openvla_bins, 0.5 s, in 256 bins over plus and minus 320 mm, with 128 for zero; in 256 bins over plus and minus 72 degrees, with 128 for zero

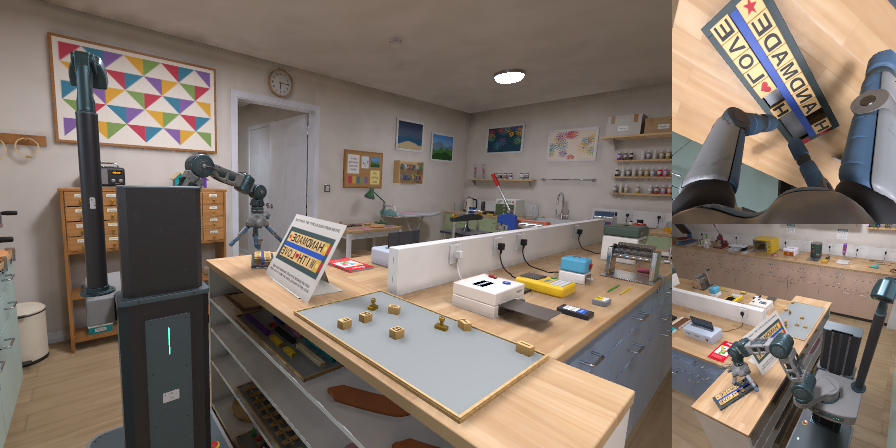R -382 105 1625, -2 99 13, 43 13 -89, 27, tips 0 -24 157, 123 0 139, 0 22 157, -123 0 139. Base. Camera 417, 3 -99 -13

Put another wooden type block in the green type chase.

129 116 109 130 67 121 37 128 129 128 127 128 129 128 128 128 131 128 131 128 128 128
